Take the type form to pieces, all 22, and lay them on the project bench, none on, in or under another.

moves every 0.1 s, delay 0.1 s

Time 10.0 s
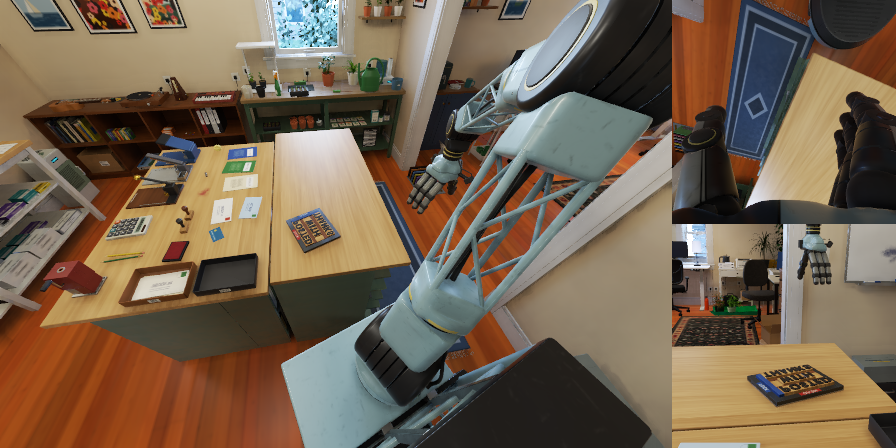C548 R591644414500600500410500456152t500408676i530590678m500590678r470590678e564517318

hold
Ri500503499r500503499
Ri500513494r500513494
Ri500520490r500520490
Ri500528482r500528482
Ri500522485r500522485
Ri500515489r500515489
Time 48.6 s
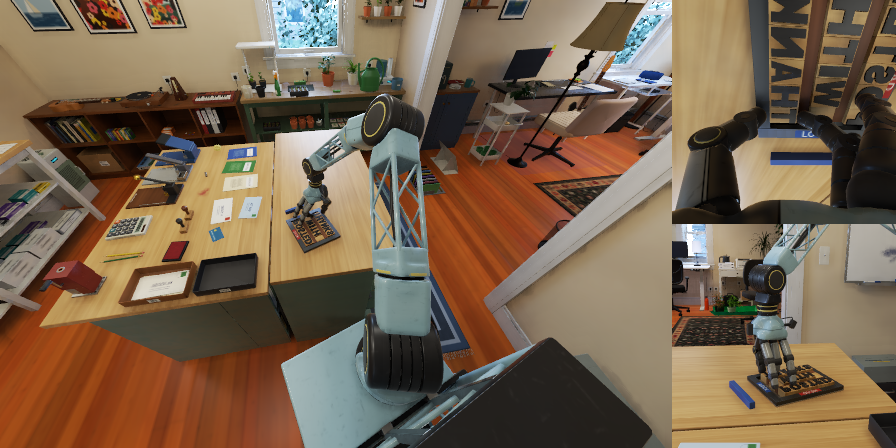C548 R472703456496600499412496452041t500463676i530601673m500528676r470605671e529562385

Rr500496502
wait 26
R500500499
R500499499t500504499i500505497m500500501r500506497
R500498499t500502500i500514492m500503502r500516490
R500497499t500502500i500521486m500504502r500520487
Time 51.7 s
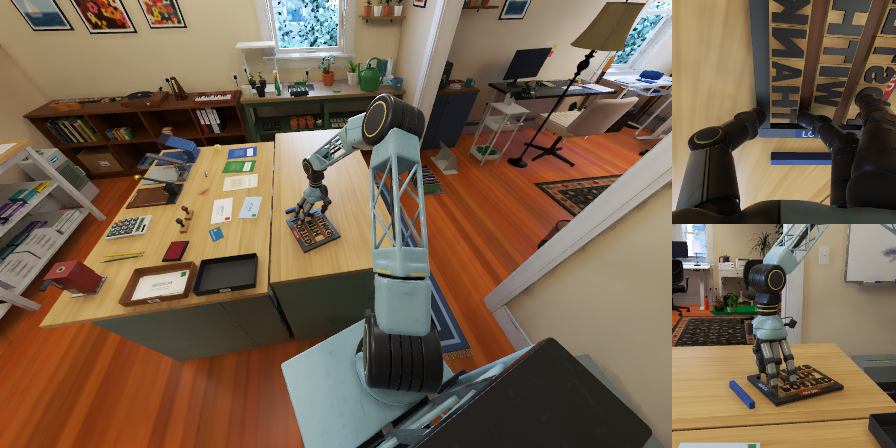C548 R472703456496600499412496452041t500464676i530603672m500528677r470603672e530562385

Rt500503500i500517487m500504501r500518487
Ri500511491m500502500r500512491
Rt500501500
hold
R500501500
R500503501
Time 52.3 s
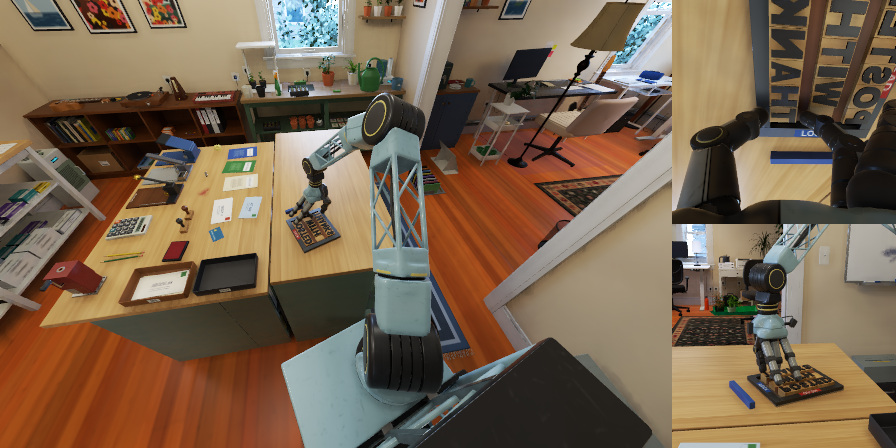C548 R472703456497600499412496452042t500466676i530625657m500532678r470624658e529562384

R500504501
R500503500
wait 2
Rt500502500m500497500
Rr500501499
Rt500507498i500497503m500491498r500498501
Rt500511497i500493506m500483496r500495505
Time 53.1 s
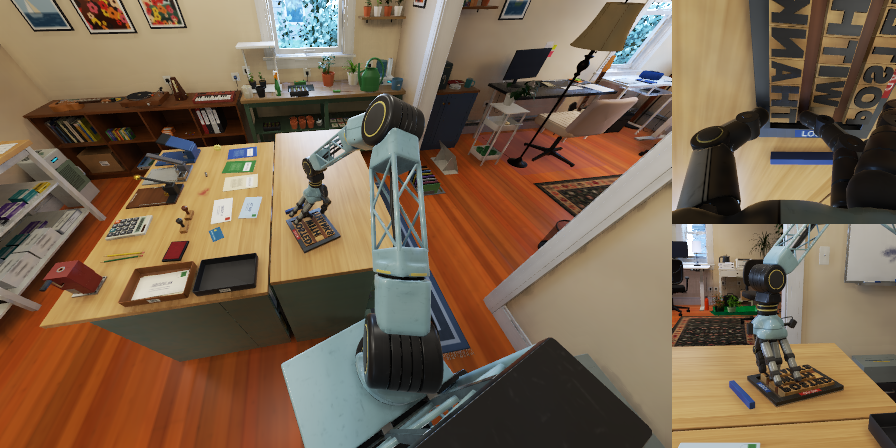C548 R472703456497600499412496452041t500467676i530625657m500531678r470623658e529562385

Rt500513496i500493506m500480494r500492507
Rt500507499i500492506m500490498r500492506
Rt500503500i500492506m500497500r500493505
Ri500492506
Rt500501500i500492505m500500501r500496503
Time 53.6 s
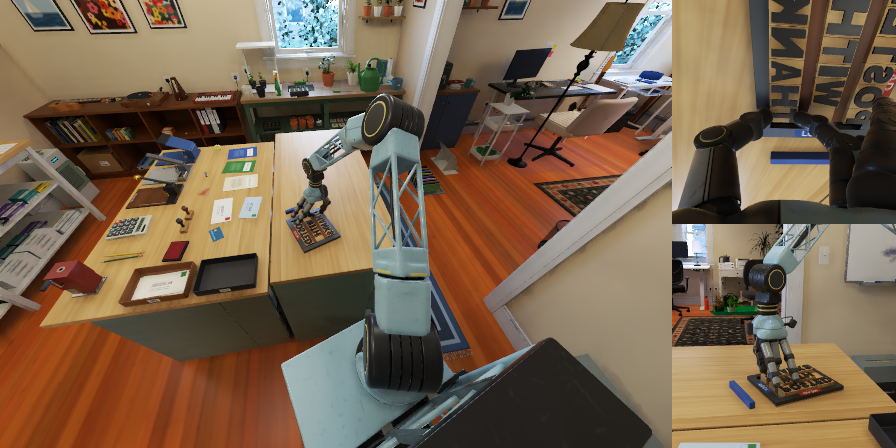C548 R472703456497600499412496452027t500473675i530615665m500523676r470613667e529562385

Rt500500501i500496502m500501501r500498501
Rt500499500i500500499m500503501r500501499
Rr500504497
Rt500499500i500505497m500504501r500504497
Rt500499501i500505497r500504497
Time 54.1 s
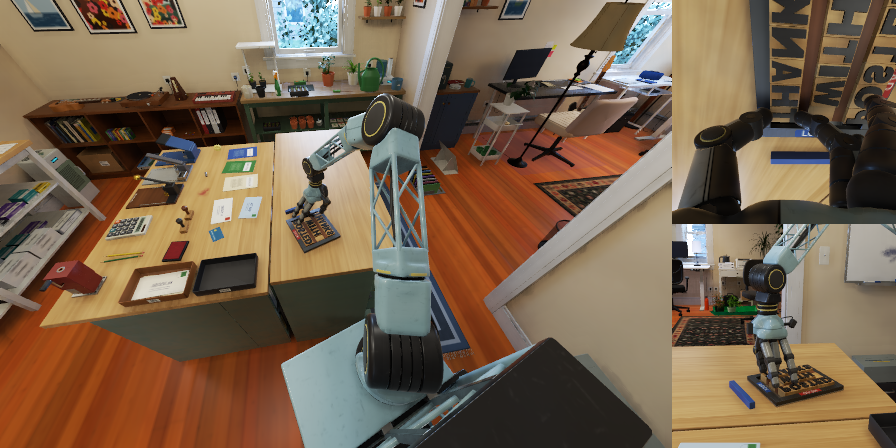C548 R472703456497600499412496452029t500472675i530609668m500524676r470611668e529562385

Rt500498501i500507496m500504502r500504496
Rt500496501i500509493m500504501r500508493
Rt500495500i500510492m500505501r500510492
Rt500495500i500506495m500505501r500507494
Rt500495500m500505501r500505496
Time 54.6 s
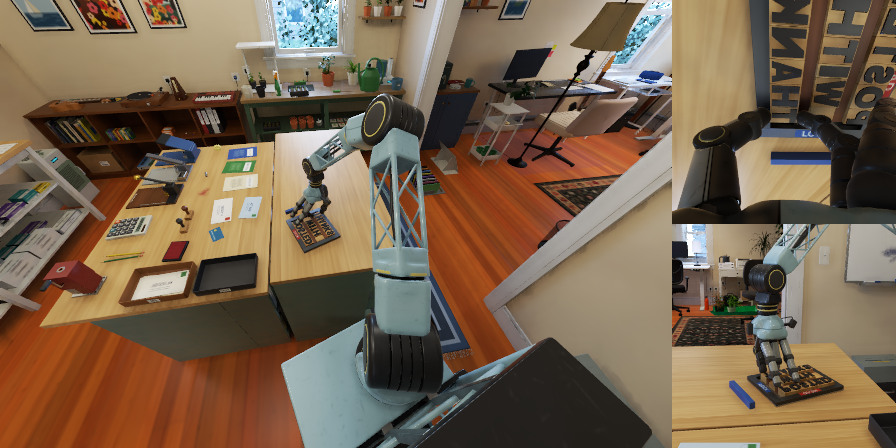C548 R472703456497600499412496452035t500469675i530619662m500528677r470620661e529562385

Rt500496501i500503497m500506502
Rm500506502
Rt500497501m500506502
Rm500506502
Rm500506502
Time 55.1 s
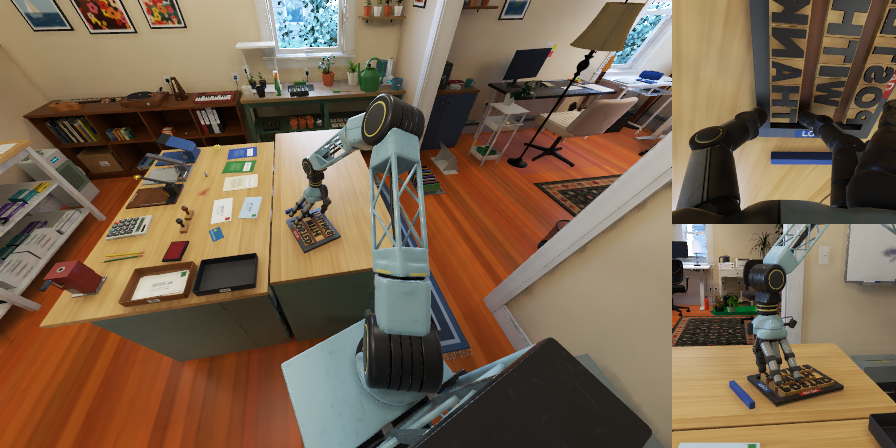C548 R472703456497600499412496452043t500465676i530625657m500531678r470625656e529562385

Rm500506502
Rm500506501
Rt500499500m500506501
Rm500507501
hold
Rt500500501
hold
Rm500505502
R500501499t500499500m500505501
R500496499t500498500
R500490498t500496500m500507501
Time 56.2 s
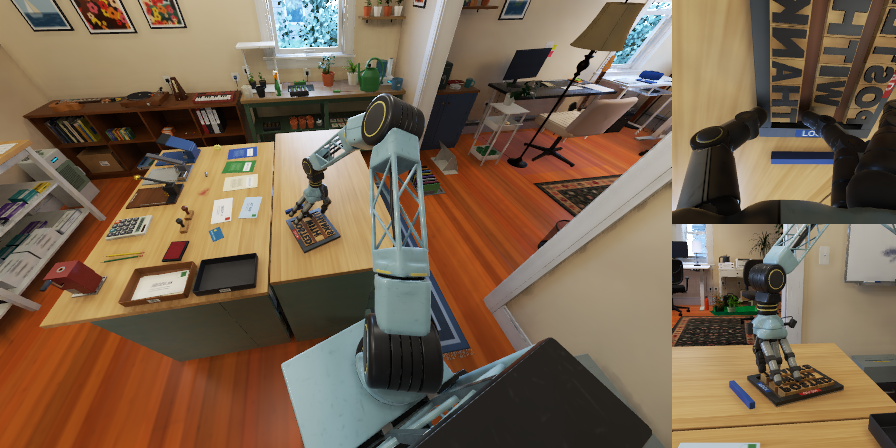C548 R472703456497600499412496452046t500465677i530625657m500535678r470625656e529562385

R500485494500500499500t500495499m500504500
R503485485t500497499m500500499
R506488471t500495499m500501499
R509492459500500499500t500497500m500500499
R510495451t500494500m500504500
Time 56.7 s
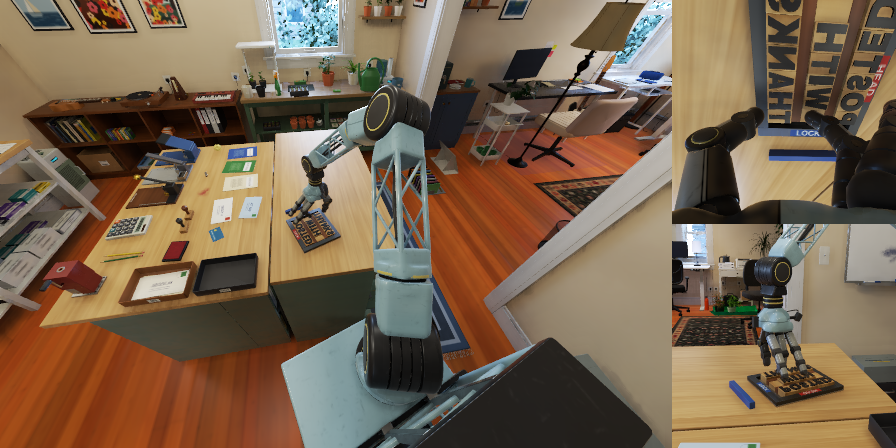C548 R473697450498600499412497452056t500460676i530625657m500539678r470625656e530555380

R510499449500500499500t500497500m500502500
R510501448500500499500t500495500m500505500
R510501449500500499500t500498500m500502500
R508503452500500499500t500495500m500505500
R508506460500500499500t500492500m500507500
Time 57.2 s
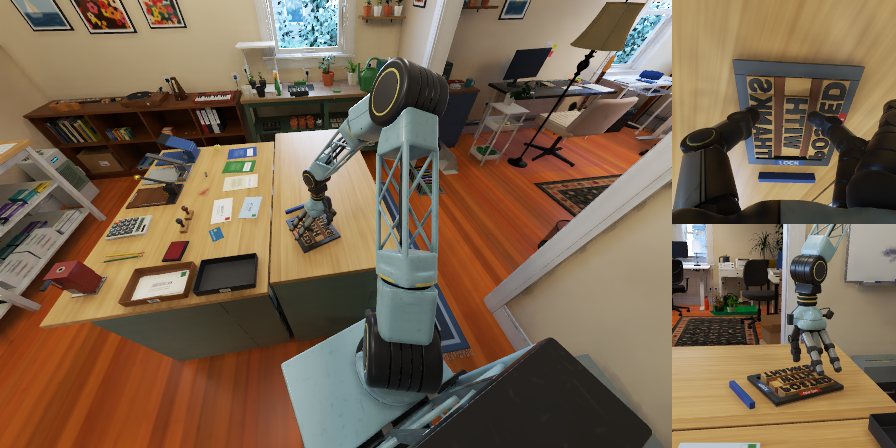C548 R478697425499600500412499452066t500455676i530625657m500544678r470625656e530541367

R506510471t500489500m500510500
R504511482t500490500m500509500
R502511491
R501510497
R501508500
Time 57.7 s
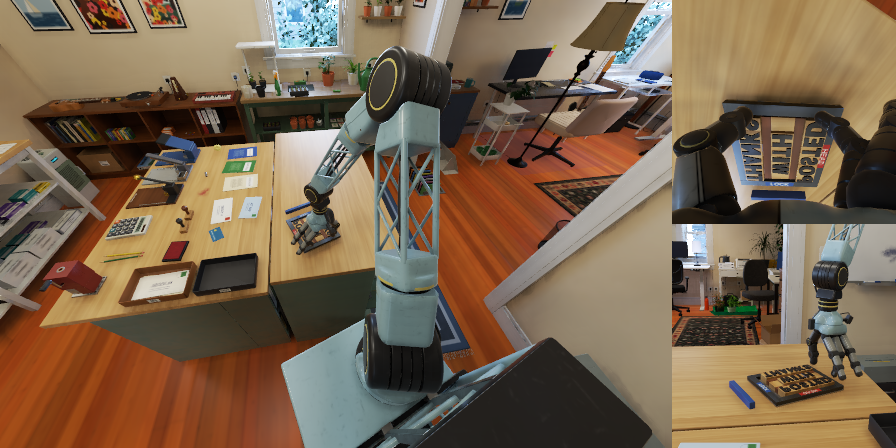C548 R480701411500600501412500452087t500444676i530625657m500554678r470625656e527537364

R500505500
R500502500
hold
hold
R499501502
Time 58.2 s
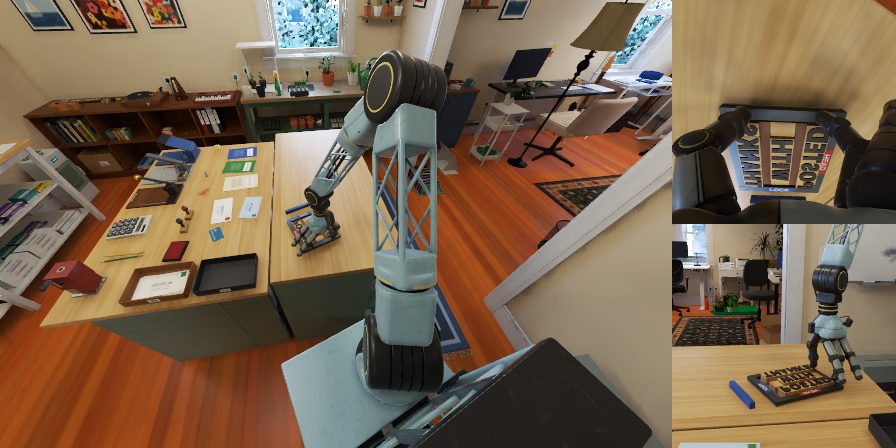C548 R481703411500600500412500452089t500442676i530625657m500555678r470625656e526538365

R497501505
R496500507
R496500507
R496500506
R496500506
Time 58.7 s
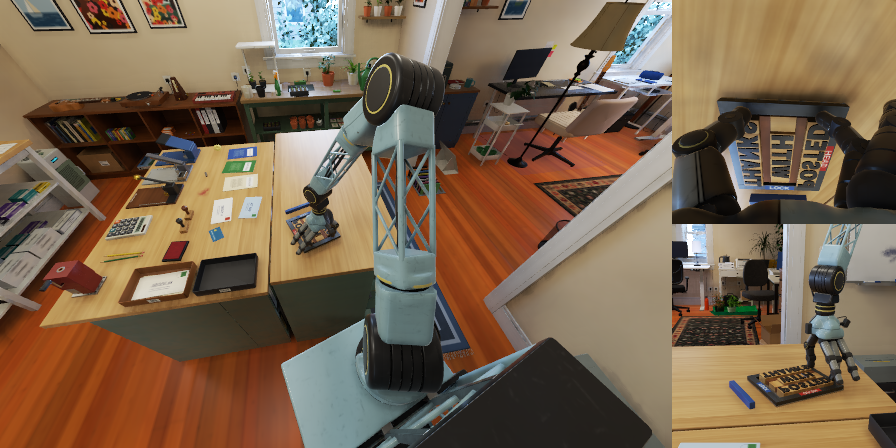C548 R479703414500600500412500452089t500442676i530625657m500555678r470625656e526540366

R497500506e502503504
R498500504
hold
hold
hold
R499500501500501500500
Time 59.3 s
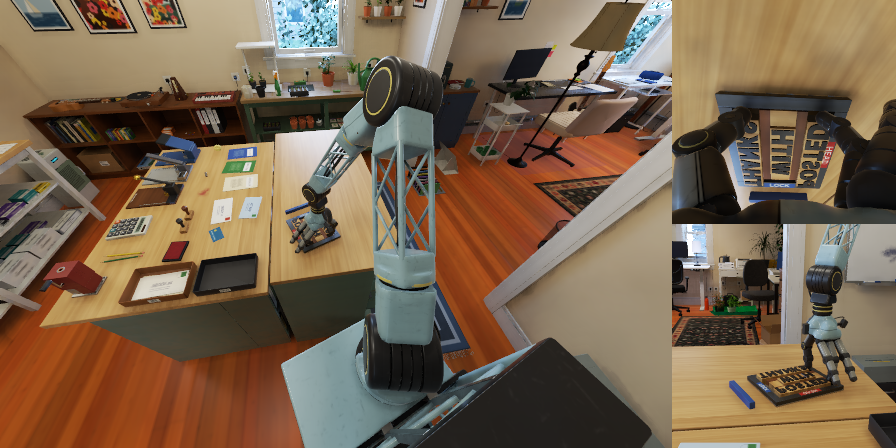C548 R478704416500600500412500452089t500442676i530625657m500555678r470625656e527541368

R499500502500502500500
R499500502500502500500m500501500
hold
hold
R501496499t500501500m500499500
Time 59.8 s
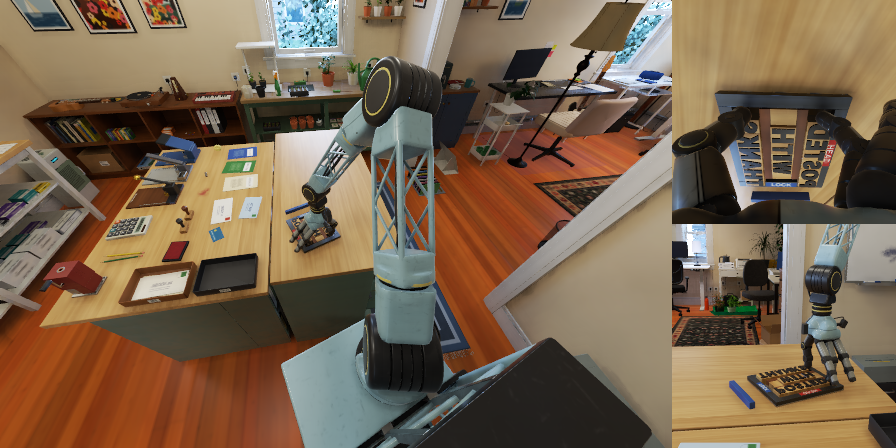C548 R478704416500600500411500454090t500442676i530625657m500556678r470625656e526541368

R501492499t500502500m500498500
R498487501t500505500m500495500
R492485506499500501500t500504500i500499501m500495500r500498502
R481486516t500501500i500500501m500499500r500500501
R471489525499499501500t500503500m500498500
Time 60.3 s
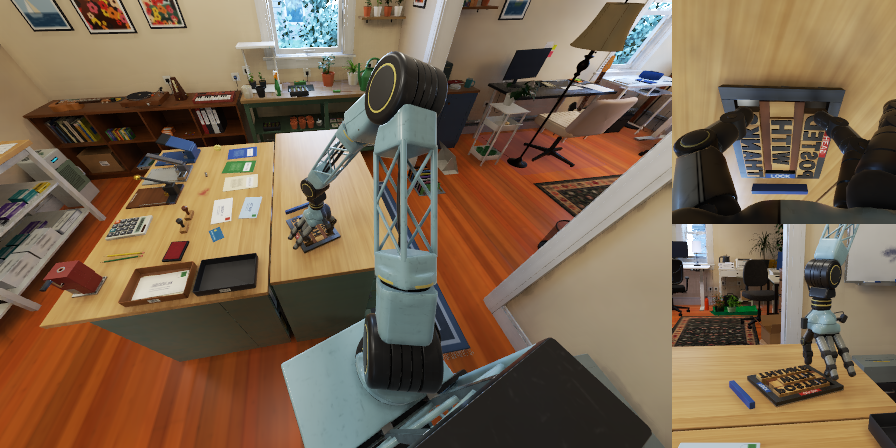C548 R476698418499600500411499454082t500446676i530625657m500551678r470624657e527539366

R463493532499499501500t500506500m500495500
R462496535499499502500t500510500m500491500
R463499536t500511500m500489500
R463502535t500512500i500501499m500488500
R464504533500499501500t500512500m500488500
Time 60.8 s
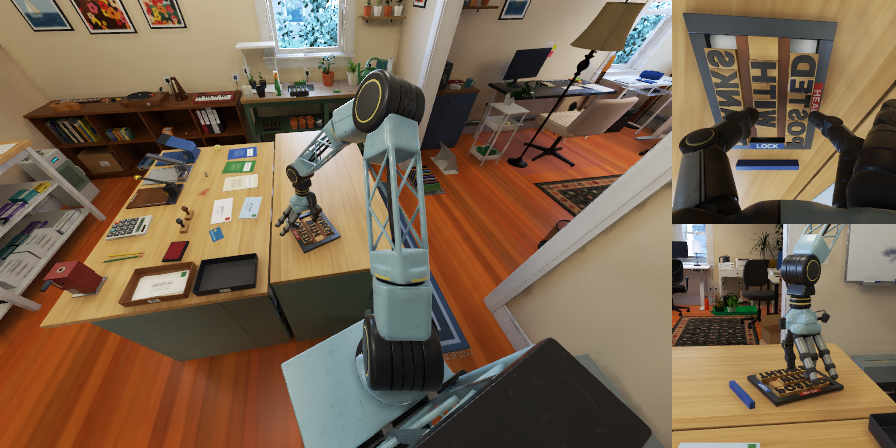C548 R458696434497600498412496453064t500455676i530624658m500542678r470624658e522548374

R468506530500499502500t500503500i500501499m500496500
R476507524t500507499i500498501m500489498r500498502
R483508517t500502500i500502498m500498500r500501499
R489508510t500501500m500498500
R495507504t500506499i500503498m500492498r500500499
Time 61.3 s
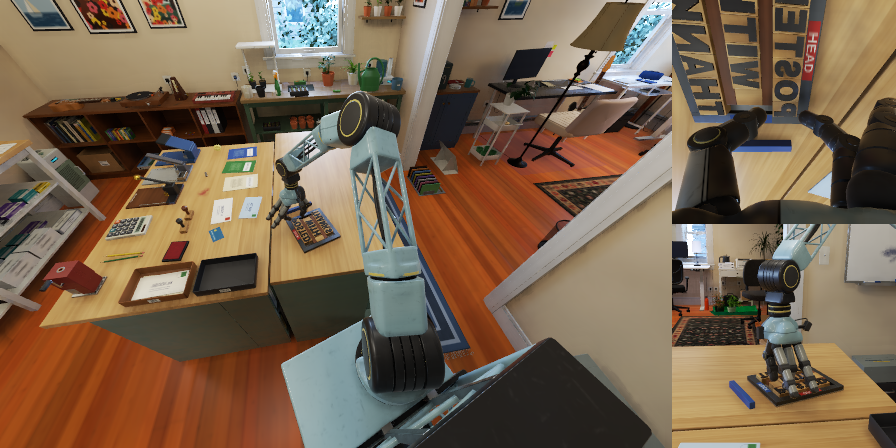C548 R446699447496600497412495452043t500464675i530620661m500531678r470623659e515560383

R499505502t500501500i500504496m500501500r500502498
R500504500t500502500i500503497m500498500r500502498
Rt500499501m500505502r500505496
Rm500503501
hold
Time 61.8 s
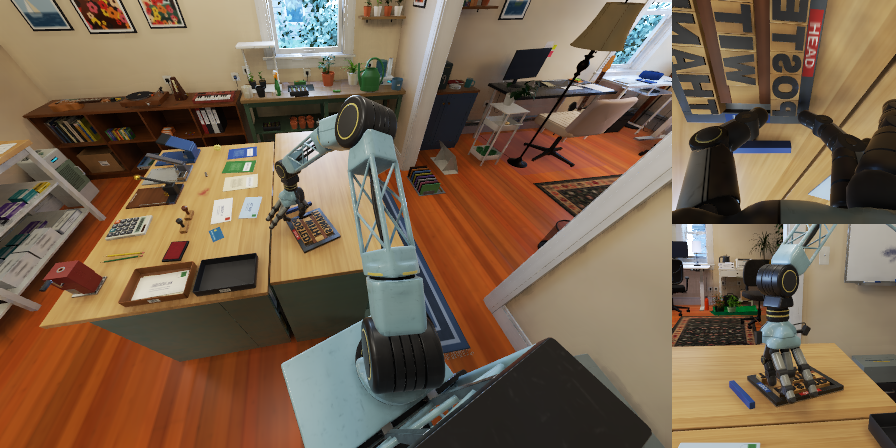C548 R445701448496600497412495452041t500466676i530624657m500530678r470623659e513562384

hold
hold
R500503499
R499505499
R499506499
R500505500
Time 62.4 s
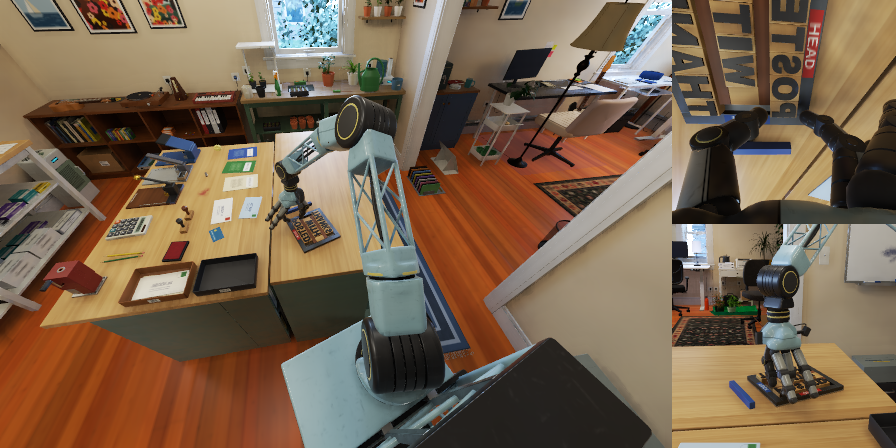C548 R445702447496600498412495452043t500465676i530624657m500532678r470625657e513563385

R500504499
R500504499
hold
R500504499
hold
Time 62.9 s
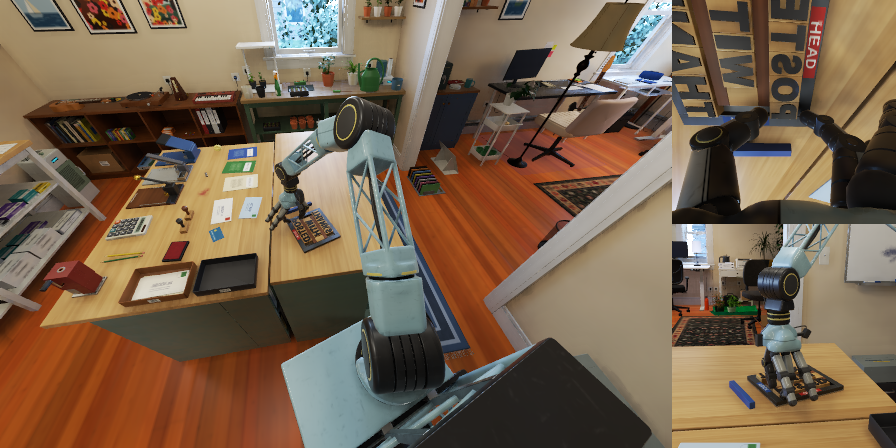C548 R445703448496600498412496452043t500466676i530624657m500532678r470625657e512563385

hold
R500502499
R500501498
hold
R501502498
hold
R500502500
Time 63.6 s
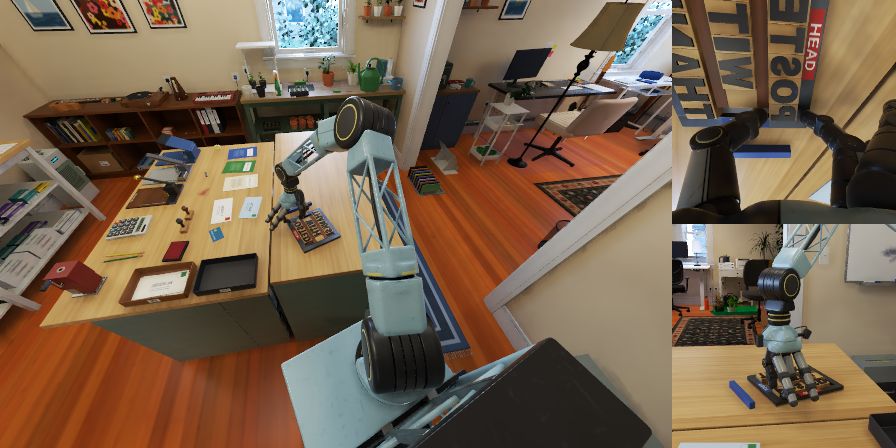C548 R445704447496600498412495452043t500465676i530624657m500532678r470625657e513563385

R500502500
hold
hold
Rt500504500m500496500
R501502499t500503499i500499501m500496499r500499501
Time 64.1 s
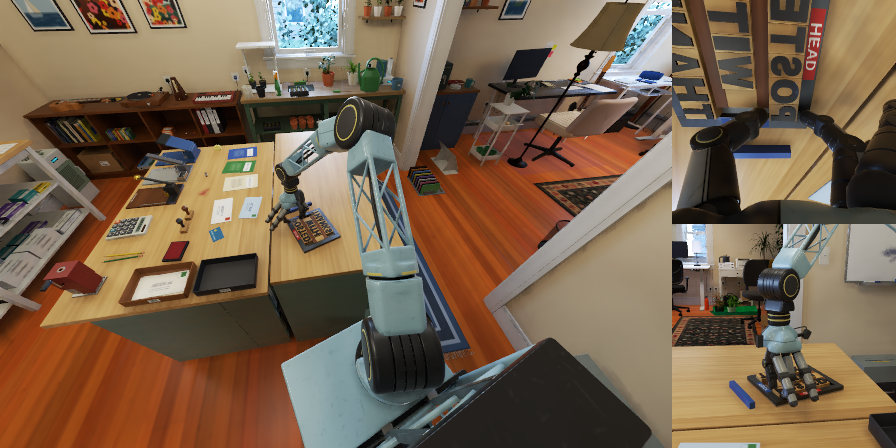C548 R445704447496600498412495452043t500466676i530624657m500532678r470625657e513563385

Rt500506499i500494505m500491498r500496504
Rt500508498i500493506m500488497r500493506
Ri500492506r500491507
Rt500507498i500492506m500489497r500490508
Rt500508498i500492506r500493505
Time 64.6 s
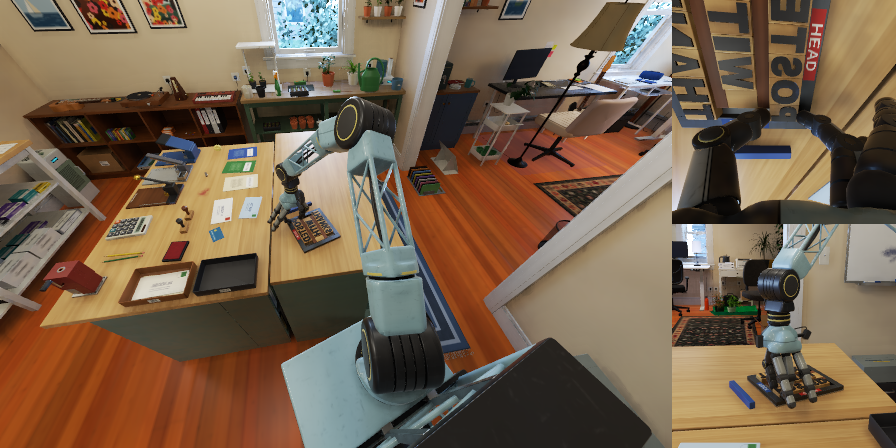C548 R445704447496600498413495452035t500469675i530617663m500527677r470614666e513563385

Ri500492505r500497502
Ri500492505r500498501
Ri500492505r500497502
Ri500492505r500496503
Ri500492505r500495503
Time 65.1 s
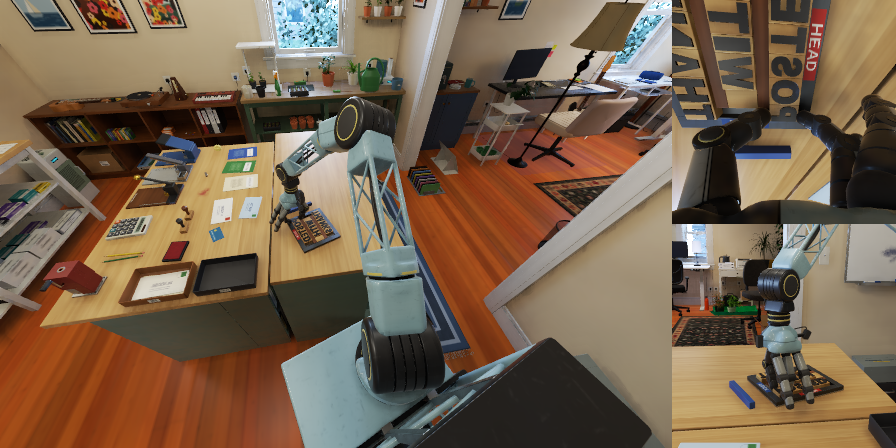C548 R445704447496600498413495452034t500470675i530605671m500527677r470608670e513563385

Ri500493504r500498501
Rr500501499
Rr500499500
hold
Ri500499500r500496502
Rr500495502
R500500500
R500499499i500498500r500496502
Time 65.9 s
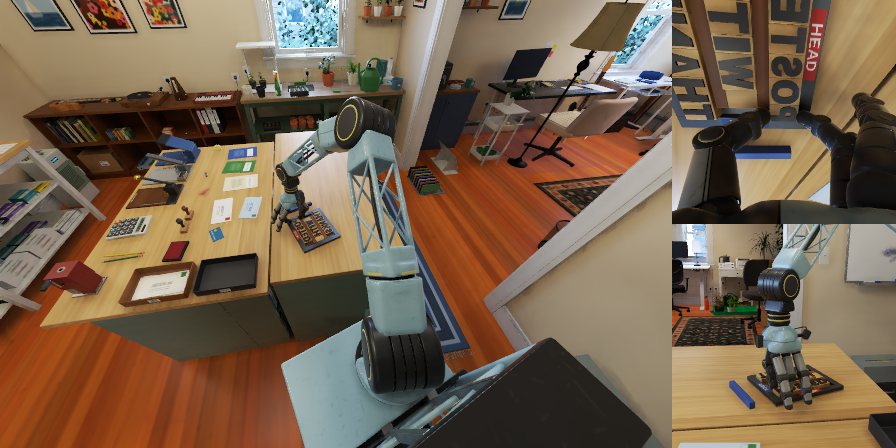C548 R445704447496600498413495452034t500470675i530596676m500527677r470600674e513563385

R500497499r500495502
R500495500
R500495500
R500496500t500504499i500501500m500497500r500501500
Rt500502500i500506498m500501501r500505498
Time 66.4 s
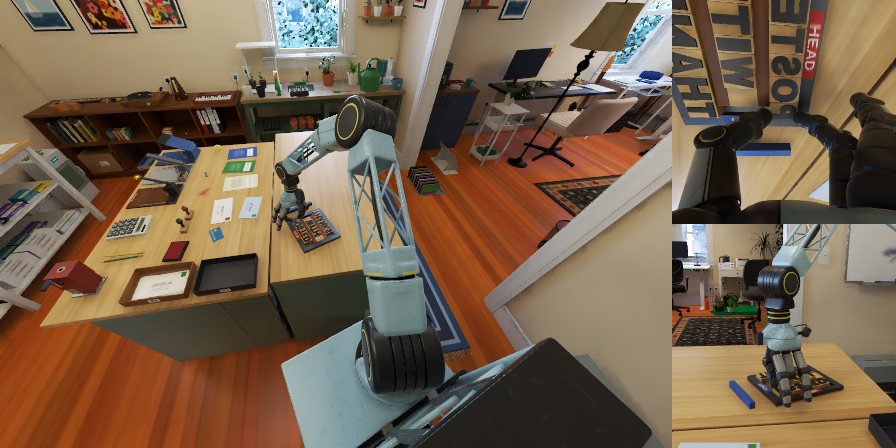C548 R445702447496600498412495452023t500474674i530594676m500520675r470595676e513562384

Rt500500501i500510496m500502502r500509496
Rt500495502i500523486m500507502r500528481
hold
Rt500496501i500516489r500518487
R501498499501500499500t500497500i500511491m500503500r500507494
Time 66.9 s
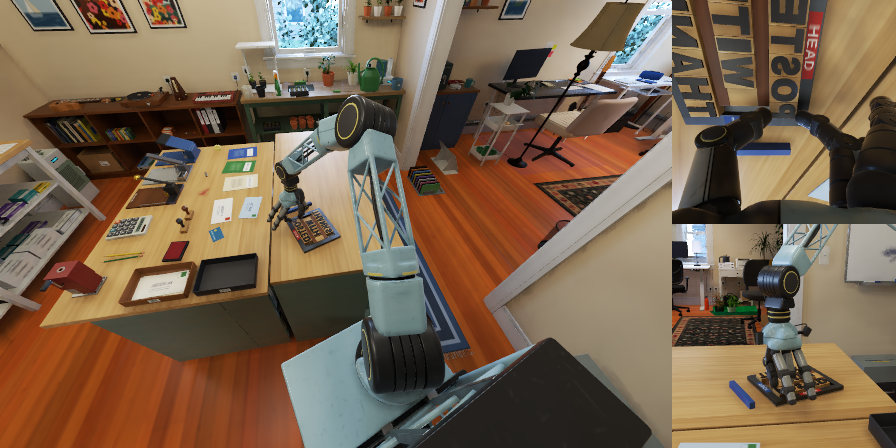C548 R445702447496600498412495452032t500471676i530616664m500526678r470621660e513562384

R501495499502500496500t500495500m500506500
R501491498502500495500t500497500m500503500
R500488498t500495500i500504497m500505500
R501490499t500493500m500507500
R501494499t500493500i500502498
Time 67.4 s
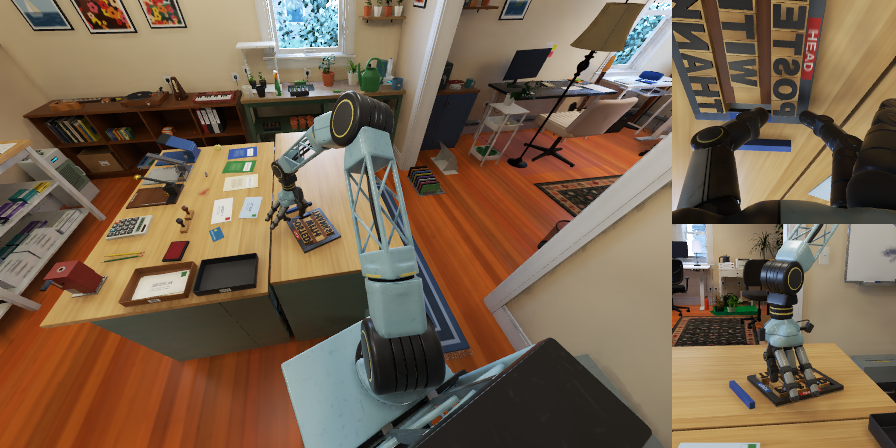C548 R446698446500600500412500452043t500466676i530623658m500532678r470624657e510559382

R500499499500500500500
hold
hold
Rt500499500m500501500
Rt500492502m500508502
Rt500475505m500525504
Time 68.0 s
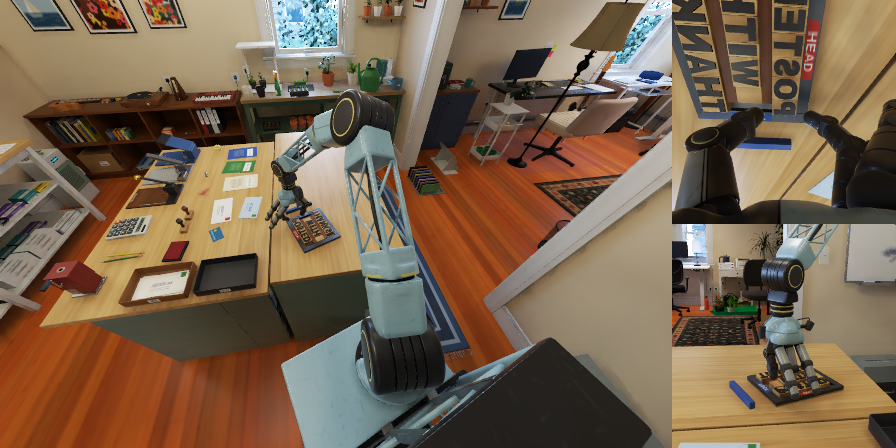C548 R446698446500600500412500452054t500460676i530624657m500538678r470625657e510558381

Rt500458503m500541502
Rt500455498m500542498
Rt500470496m500530496
hold
Rt500491497
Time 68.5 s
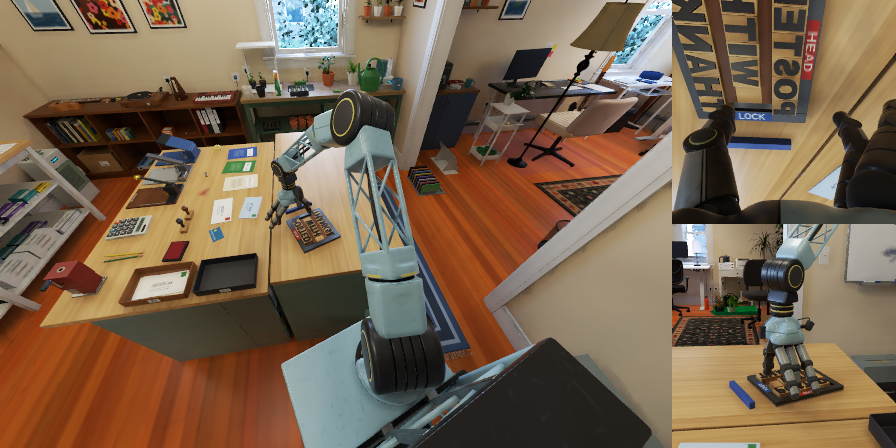C548 R446698446500600500412500452146t500415679i530624657m500585680r470625657e510558381

hold
Rt500498499m500499500
Rt500505500m500495500
Rt500509500m500492500
Rt500510499m500490499
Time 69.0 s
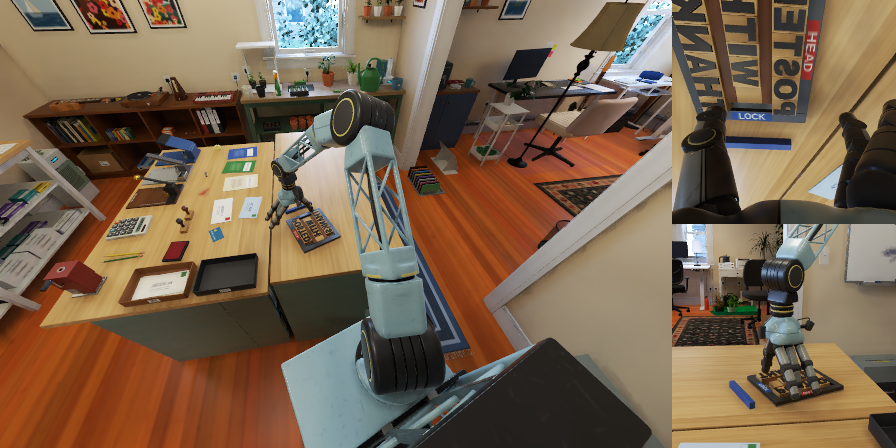C548 R446698446500600500412500452152t500409677i530624657m500588679r470625657e510558381

Rt500510499m500490499
Rt500509499m500490499
Rt500507500m500490500
Rt500506500m500489500
Rt500506500m500489500
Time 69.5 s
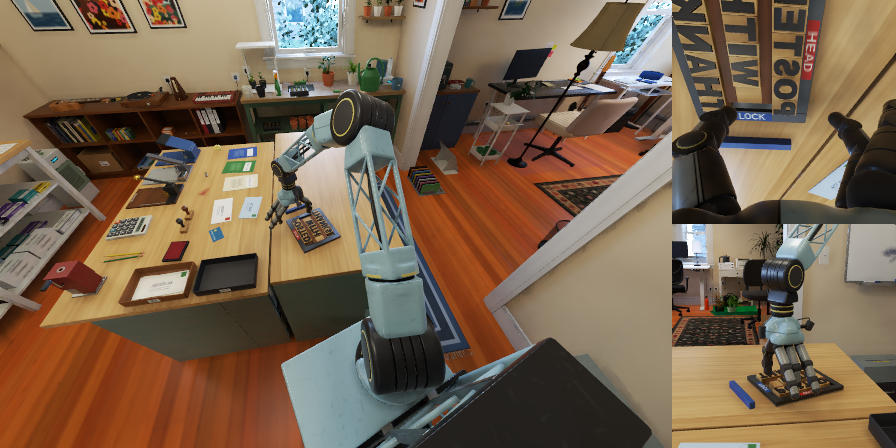C548 R446698446500600500412500452125t500424676i530624657m500572678r470625657e510558381

Rt500507500m500489500
Rt500508499m500489500
Rt500508499m500488500
Rt500508499m500488500
Rt500508500m500488495
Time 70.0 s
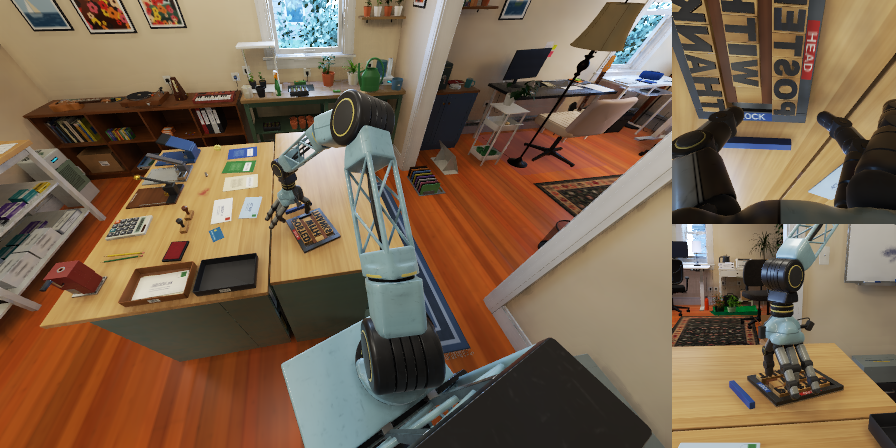C548 R446698446500600500412500452098t500434676i530624657m500555678r470625657e510558381

Rt500509500m500488490
Rt500510501m500489486
Rt500510500m500490487
Rt500510499m500490492
Rt500510494m500491496
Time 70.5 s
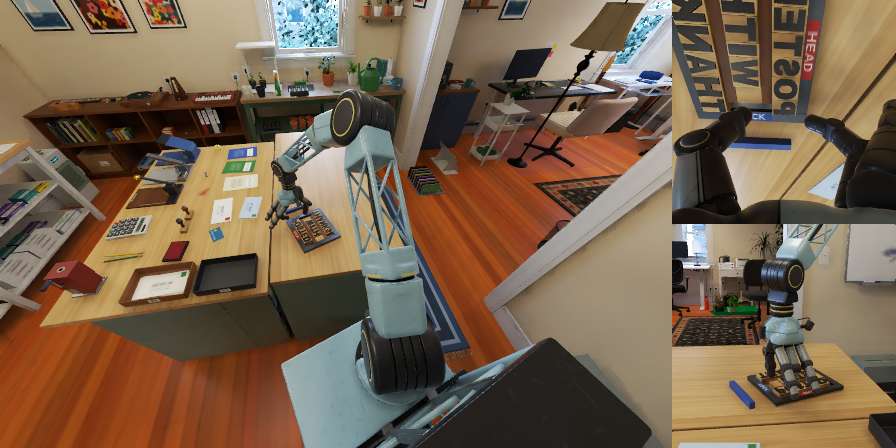C548 R446698446500600500412500452067t500445676i530624657m500536664r470625657e510558381

Rt500511489m500498499
Rt500511485m500497500
Rt500510487m500498500
Rt500510492
Rt500508496
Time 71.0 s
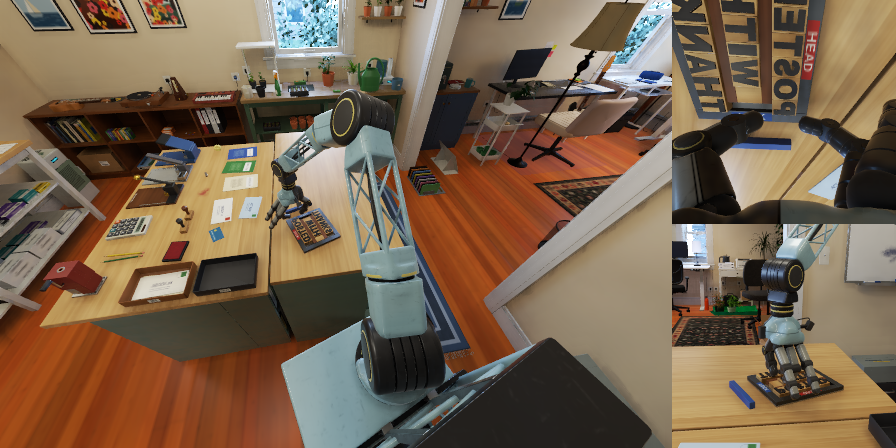C548 R446698446500600500412500452042t500463662i530624657m500528661r470625657e510558381

Rt500499503m500498499
Rt500496504i500497503m500495498r500497503
Rt500496500i500501500m500499500r500501500
Rt500502498m500501500
Rt500502498i500501499m500502501r500501499
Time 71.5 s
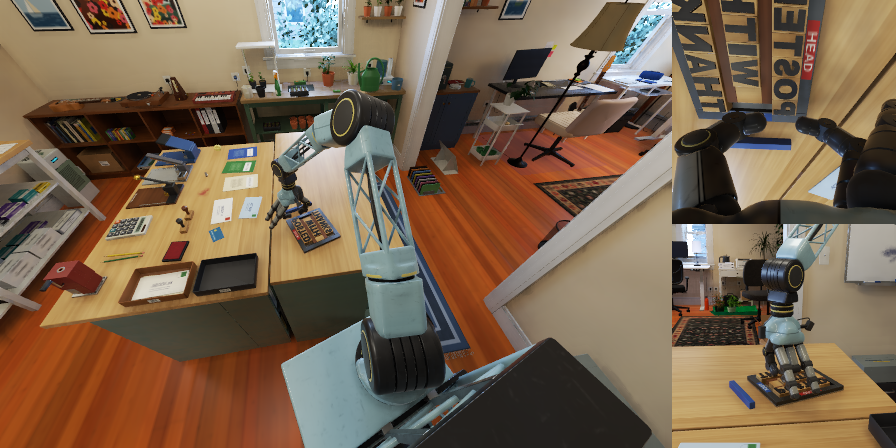C548 R446698446500600500412500452036t500465660i530624658m500524659r470624658e510558381

Rt500502499
Rt500504499
Rt500503499m500498499
Rt500505499i500499501m500495498r500499500
Rt500502500i500502498m500501500r500504497
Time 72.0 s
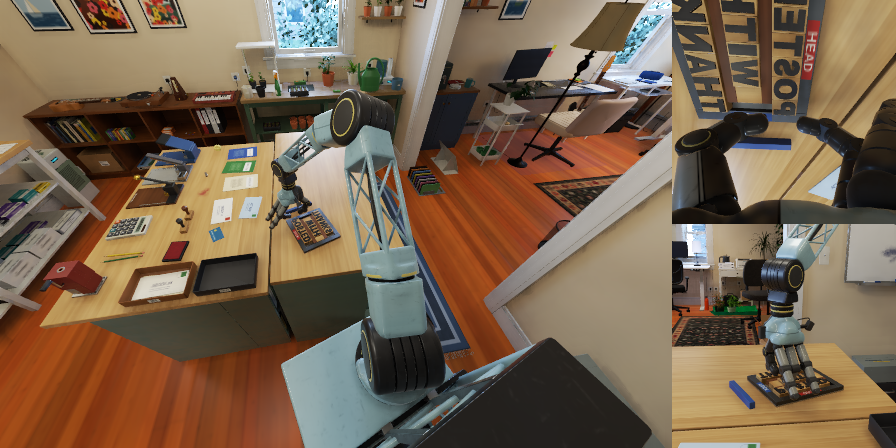C548 R446698446500600500412500452034t500469658i530623659m500526660r470622659e510558381

Rm500502501
Rr500503497
Ri500503497r500503497
hold
Rr500505496
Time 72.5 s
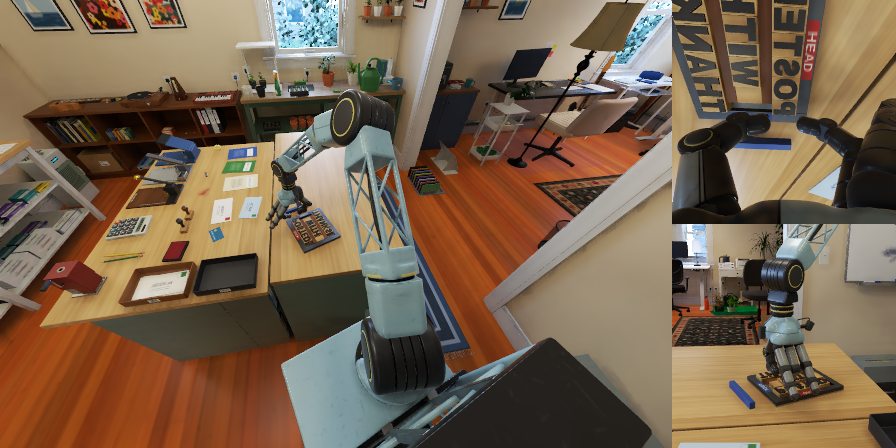C548 R446698446500600500412500452032t500471658i530622659m500526660r470621660e510558381

hold
hold
Rr500501499
hold
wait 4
R500502500e503502502
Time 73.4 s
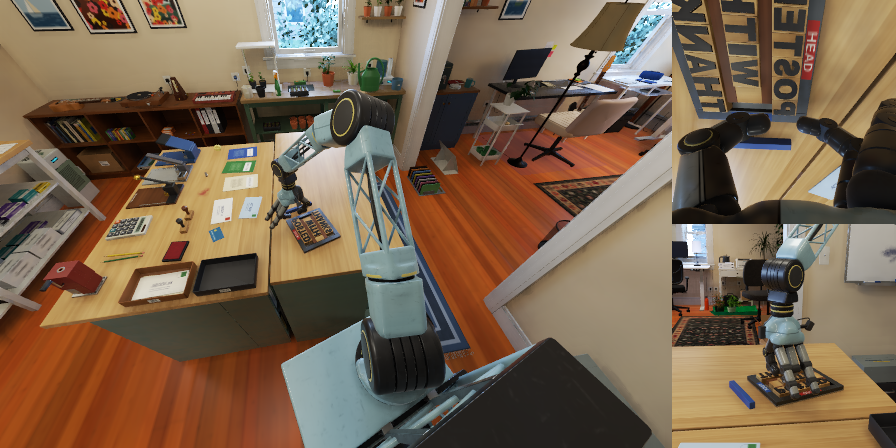C548 R446698446500600500412500452032t500471658i530622659m500526660r470625657e510558381

R500504500
R500506500
R500507500
R500507500
R500507500
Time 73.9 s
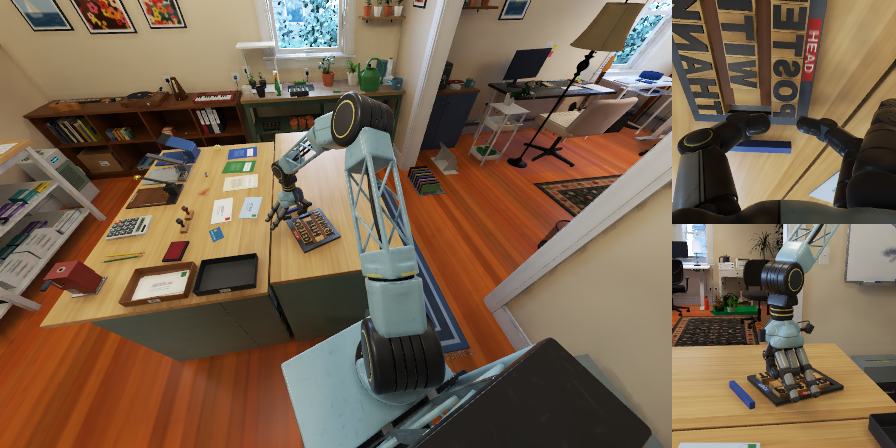C548 R446700446500600500412500452032t500471658i530622659m500526660r470625657e511560382

R500506500
R500505499
hold
R500501500
hold
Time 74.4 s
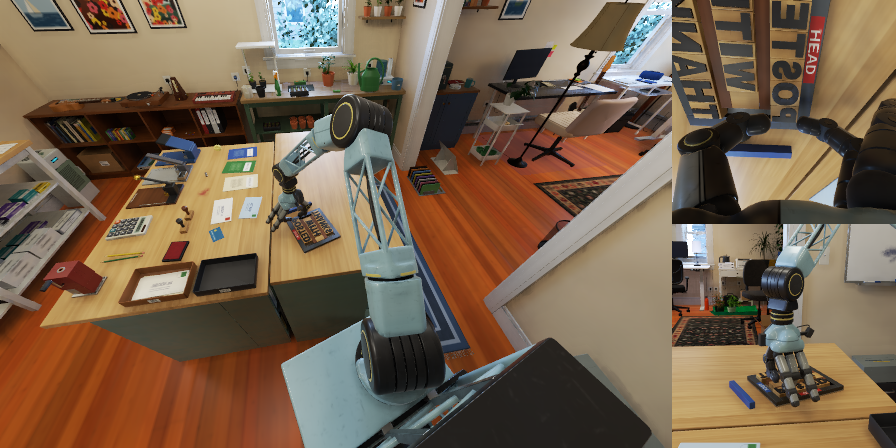C548 R445703446500600500412500452032t500471658i530622659m500526660r470625657e510561383

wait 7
R500502500t500497500m500503500
R499504500
R499506500t500498500
R500506500
R501507500
